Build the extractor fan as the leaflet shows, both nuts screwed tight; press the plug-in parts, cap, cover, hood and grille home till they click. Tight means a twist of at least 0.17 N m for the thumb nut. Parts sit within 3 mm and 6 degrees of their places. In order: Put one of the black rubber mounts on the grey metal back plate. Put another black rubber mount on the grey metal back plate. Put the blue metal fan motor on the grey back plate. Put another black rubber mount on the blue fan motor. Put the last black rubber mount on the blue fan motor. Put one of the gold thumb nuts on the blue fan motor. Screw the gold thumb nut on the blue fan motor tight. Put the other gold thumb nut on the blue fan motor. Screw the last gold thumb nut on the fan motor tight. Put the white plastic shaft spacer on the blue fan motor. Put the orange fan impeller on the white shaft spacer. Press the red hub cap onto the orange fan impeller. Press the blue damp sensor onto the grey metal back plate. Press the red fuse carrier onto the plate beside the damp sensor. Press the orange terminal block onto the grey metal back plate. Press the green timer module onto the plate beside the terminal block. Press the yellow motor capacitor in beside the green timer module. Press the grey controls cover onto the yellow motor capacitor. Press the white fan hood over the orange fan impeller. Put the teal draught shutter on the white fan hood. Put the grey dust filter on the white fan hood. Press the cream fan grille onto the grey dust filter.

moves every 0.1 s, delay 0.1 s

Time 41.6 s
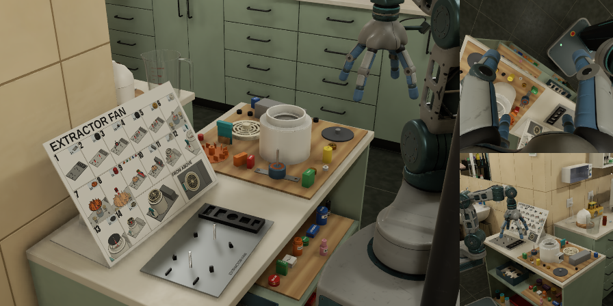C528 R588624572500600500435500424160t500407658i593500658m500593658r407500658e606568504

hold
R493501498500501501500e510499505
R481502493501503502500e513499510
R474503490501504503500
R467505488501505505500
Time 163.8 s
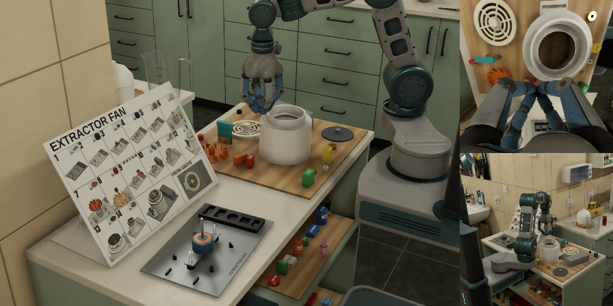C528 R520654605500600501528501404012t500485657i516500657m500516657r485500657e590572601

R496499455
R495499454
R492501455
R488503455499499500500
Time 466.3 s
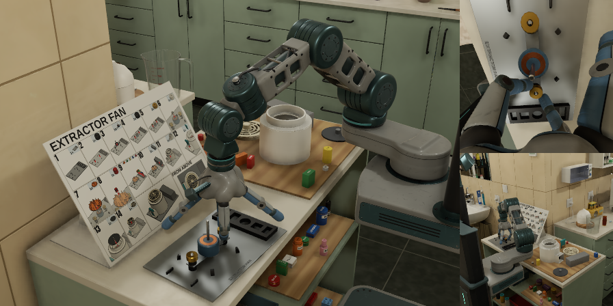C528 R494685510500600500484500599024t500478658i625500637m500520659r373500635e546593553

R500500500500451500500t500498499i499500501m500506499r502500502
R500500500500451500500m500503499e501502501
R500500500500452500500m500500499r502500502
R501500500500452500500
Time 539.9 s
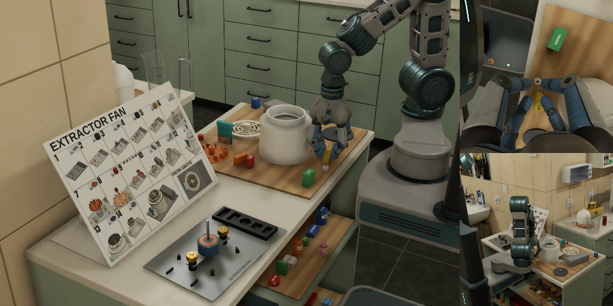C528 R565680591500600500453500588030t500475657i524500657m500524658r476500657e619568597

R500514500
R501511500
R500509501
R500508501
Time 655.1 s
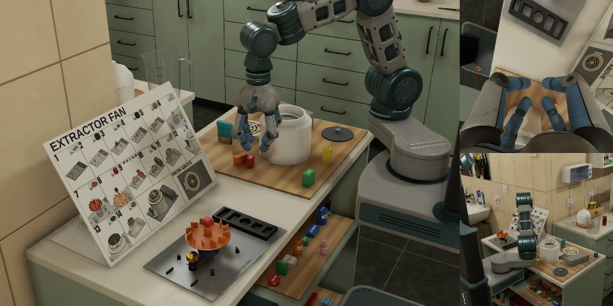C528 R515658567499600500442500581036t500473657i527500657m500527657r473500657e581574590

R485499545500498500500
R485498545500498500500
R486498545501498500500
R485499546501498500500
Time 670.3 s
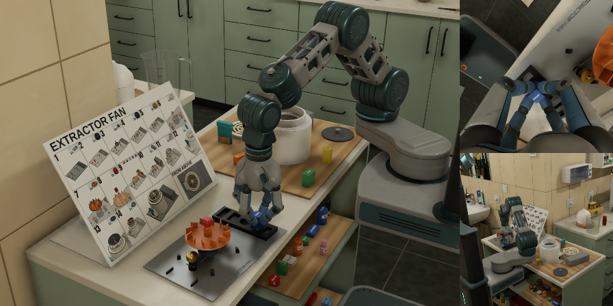C528 R514685522500600500418499558016t500483657i517500657m500518657r482500656e562586564

R500502500
hold
R500502499
R500502500
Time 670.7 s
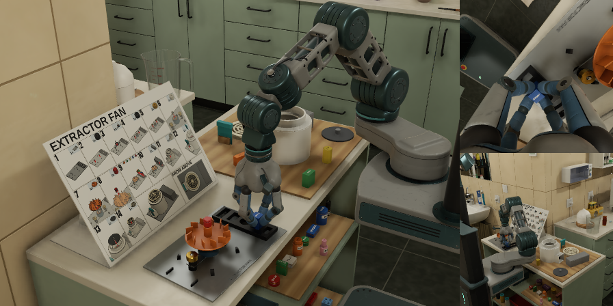C528 R514686522500600500418499558016t500483657i517500657m500518657r482500656e562586564

R500502500
hold
R501501500
R501502500
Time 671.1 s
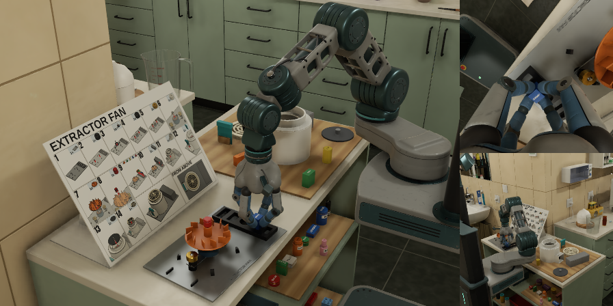C528 R514687522500600500418499558016t500483657i517500657m500518657r482500656e561586564

R500502500
R500502500
R500502500
hold
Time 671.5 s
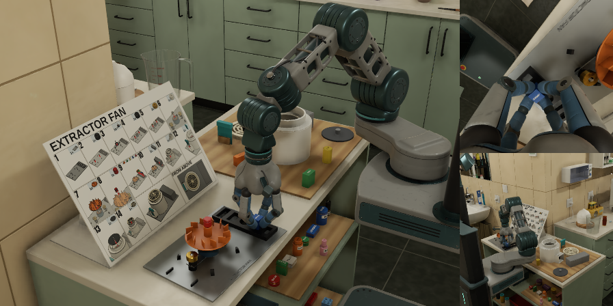C528 R514687522500600500418499558016t500483657i517500657m500518657r482500656e561587563

R500502500
hold
R500500500
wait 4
Rt500513493i478501486r521501488
hold
Ri478501486r521501488
Ri478501487r521501488
R500498499i478501487r521501488
Ri478501487r521501488
R500500500i478501487r521501488
Ri478501487r521501488
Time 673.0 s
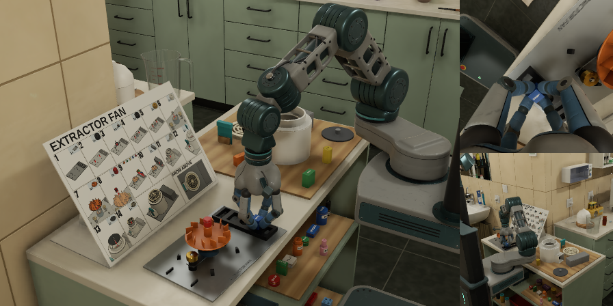C528 R514688522500600500418499558016t500483657i517500657m500518657r482500656e561587563

Ri478501487r521501488
Ri478501487r521501488
Ri478501487r521501488
Ri478501487r521501488
Rt500511495i482501490m500480489r517501491
R501500499t500504498i493500497m500492497r507500497
Rt500499500i501500500m500501500r499500500
Rt500497500i503500500m500503500r497500500
Rt500495500i505500500m500504500r495500500
Rt500492500i507500500m500506499r493500500
R500500500t500494500m500506499
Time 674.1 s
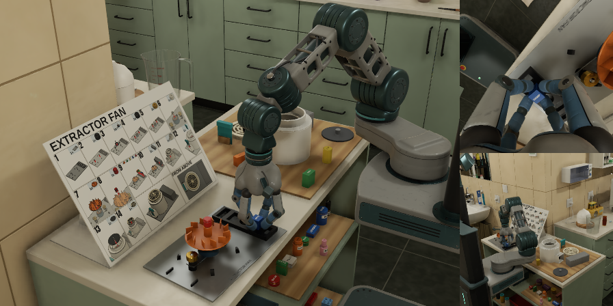C528 R514688522500600500418499558025t500479657i521500657m500522658r477500657e561587563

Rm500504499r498500500
Rm500501500
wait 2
R500498500
R500496500
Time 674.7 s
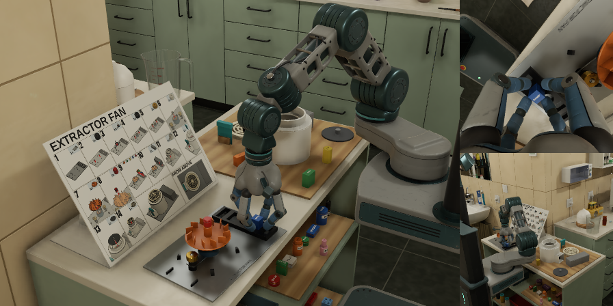C528 R514688522500600500418499558033t500474657i526500657m500526657r474500657e561587563

R500495500
R500495501
R500495501
R500494500500500499500
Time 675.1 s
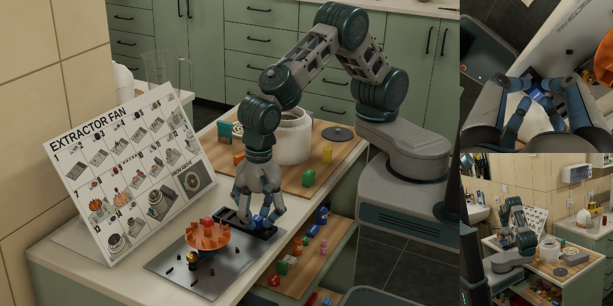C528 R514686522499600500418499558033t500474657i526500657m500526657r474500657e562586564

R500490500
R500486500
R500484500
R500485500
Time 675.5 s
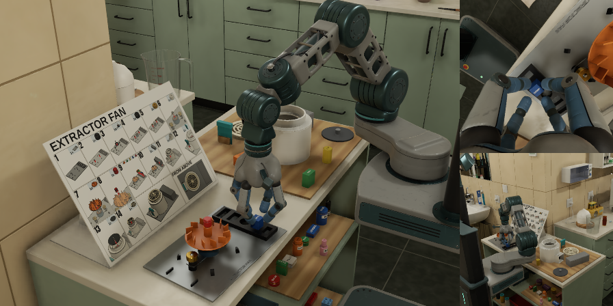C528 R514682522500600500418500558033t500474657i526500657m500526657r474500657e562585565

R500491500500500500500
R500496500
hold
hold
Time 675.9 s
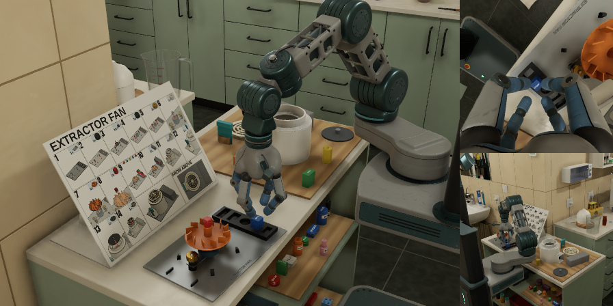C528 R514678522500600500418500558033t500474657i526500657m500526657r474500657e563583566

R501495509500504500500
R502490517500508500500
R502488522500510500500
R502488522500510500500
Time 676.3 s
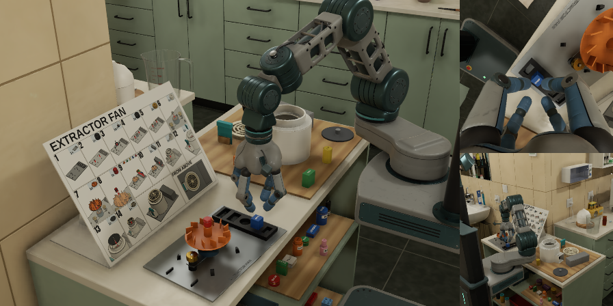C528 R515675525500600500422500562033t500474657i526500657m500526657r474500657e565582568

R502490525500512500500
R503493529500513500500
R503495531500514500500
R503495531500515500500
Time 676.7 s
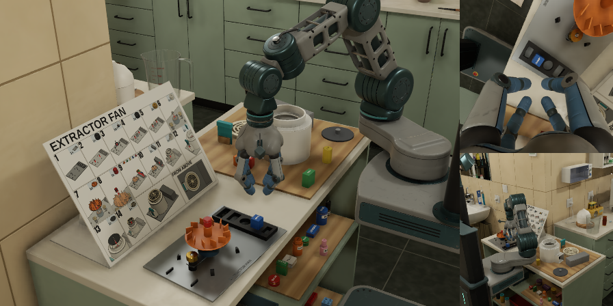C528 R516671536500600500434500575033t500474657i526500657m500526657r474500657e570578575

R503495531501515499500
R503495531501515499500
R502496530500515500500
R503496530500514500500
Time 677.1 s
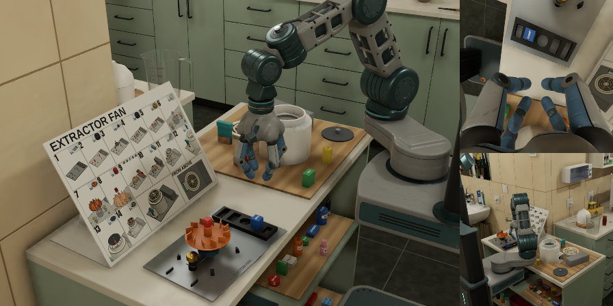C528 R517669550500600500452500588033t500474657i526500657m500526657r474500657e575576582

R503496531500514500500
R502495530500515500500
R503495531501515500500
R502495530501514500500
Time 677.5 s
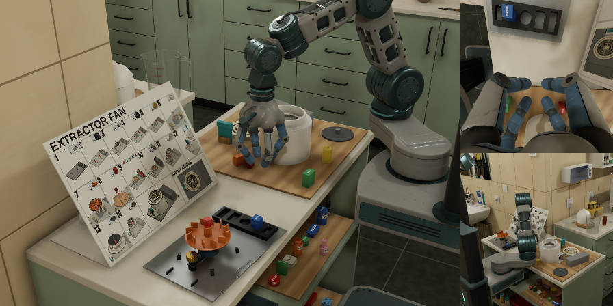C528 R518667563500600499473501596033t500474657i526500657m500526657r474500657e580574588

R498498528501515500500
R495502526502517499500
R492504525503517499500
R492504525503517500500e495507503
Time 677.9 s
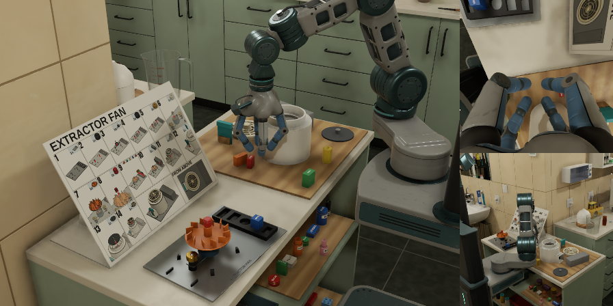C528 R517666575500600501496499600033t500474657i526500657m500526657r474500657e582574592

R492503525503517500500
R493504525502517500500
R491504525502517500500
R493504525503516500500
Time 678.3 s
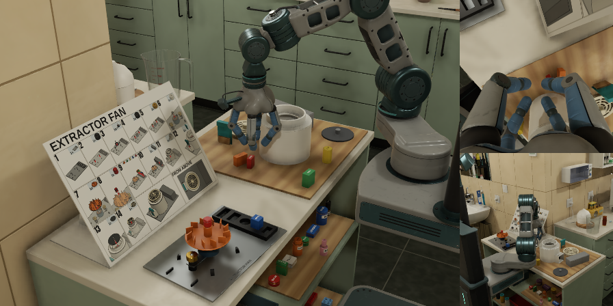C528 R514668586502600504521495598033t500474657i526500657m500526657r474500657e579576593

R496504517502510500500
R497506509
R498507506
R499507505
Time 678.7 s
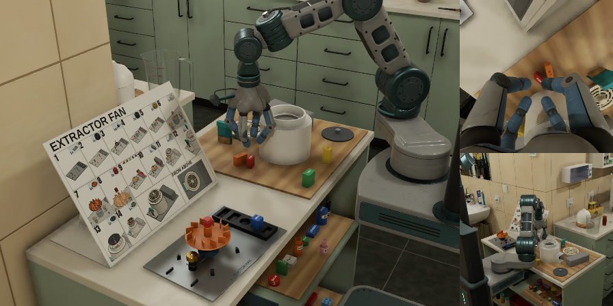C528 R512670594503600506536493593033t500474657i526500657m500526657r474500657e576578595

hold
hold
hold
Rt500498500i504500499m500502500r495500499
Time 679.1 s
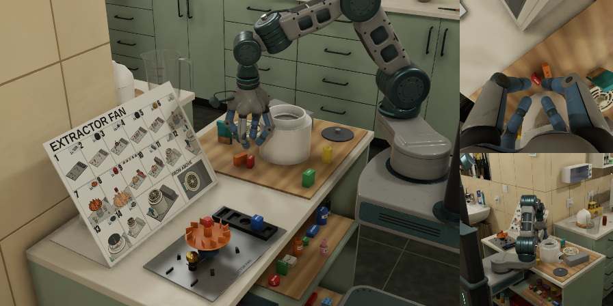C528 R511672595503600506536493593033t500474657i526500657m500526657r474500657e576578595

Ri510500503r490500503
Ri510500503r490500503
Ri510500502r490500502
Ri510500502r490500502
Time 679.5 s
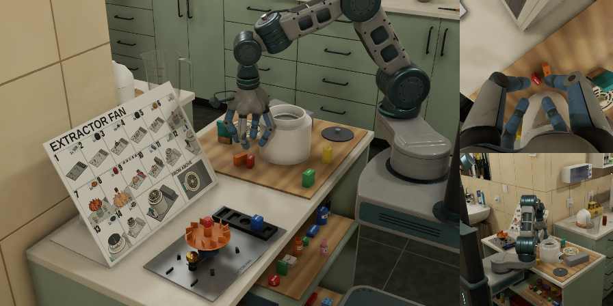C528 R511672595503600506536493593037t500472657i534500659m500528657r465500659e576578595

Ri510500502r490500502
Ri510500501r490500501
Ri510500501r490500501
Ri510500501r490500501
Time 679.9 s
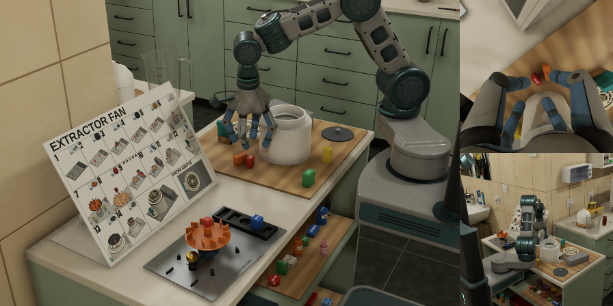C528 R511672595503600506536493593037t500472657i546500661m500528657r454500661e576578595

Ri510500500r490500500
Ri510500500r490500500
Ri510500500r490500500
Ri510500499r490500499
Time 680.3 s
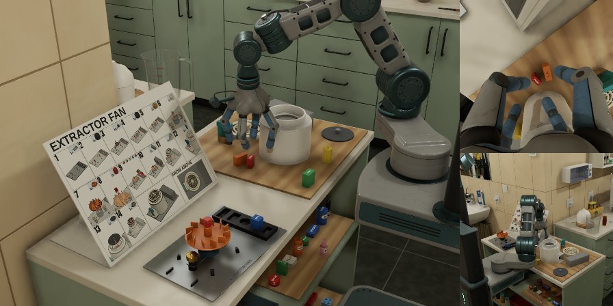C528 R511672595503600506536493593037t500472657i558500662m500528657r442500661e576578595

Ri510500499r490500499
Ri510500499r490500499
Ri510500498r490500498
Ri510500498r490500498
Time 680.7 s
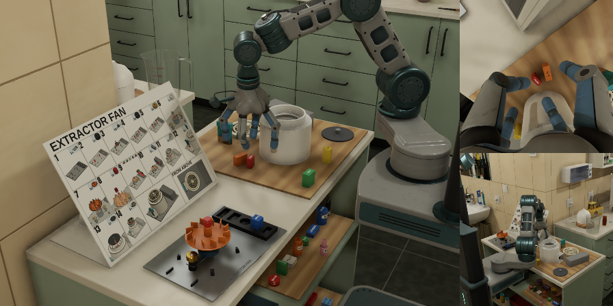C528 R511672595503600506536493593037t500472657i569500661m500528657r430500660e576578595

Ri510500498r490500498
R500502500i510500498r490500498
R500505501500499500500i510500497r490500497
R501506501i510500497r490500497
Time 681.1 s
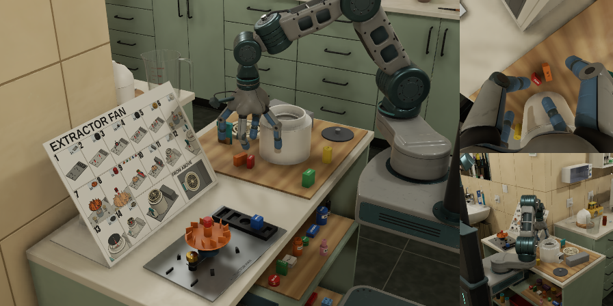C528 R511673595503600506536493593037t500472657i581500658m500528657r418500658e576578595

R501505501i510500497r490500497
R500505500500499500500i510500496r490500496
R500506500i510500496r490500496
R501506500i510500496r490500496
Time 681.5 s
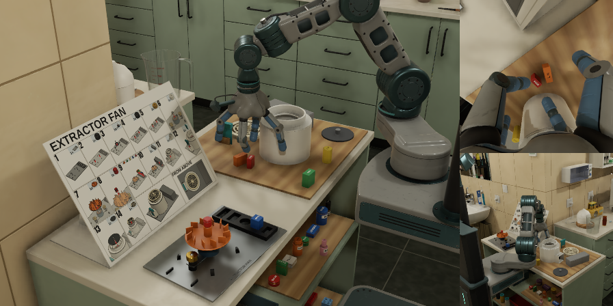C528 R512675595503600506534493594037t500472657i593500654m500528657r407500654e575579595

R501506501500499500500i510500495r490500495
R500505501i510500495r490500495
R500505501i509500495r491500495
R501506500500499501500i508500496r493500496
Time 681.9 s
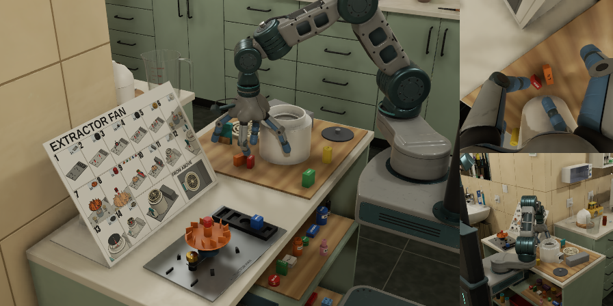C528 R512678596503600507533493594037t500472657i605500649m500528657r395500649e574580595

R501506500i506500497r494500497
R500505500i505500497
R500505501i505500497r496500498
R501506501r496500498
